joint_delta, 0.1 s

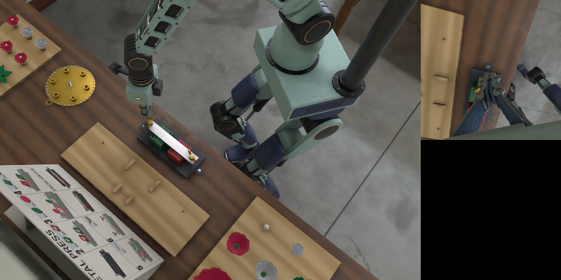R joints -8 35 -10 118 13 28 16, 454 -2 833, 0 0 -100, -47 -88 0, 0. Torso joints 355. Base. Camera 517 616 1909, -18 -40 -90, -96 29 6

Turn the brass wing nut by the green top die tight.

R482476513551477470471500 B500500500
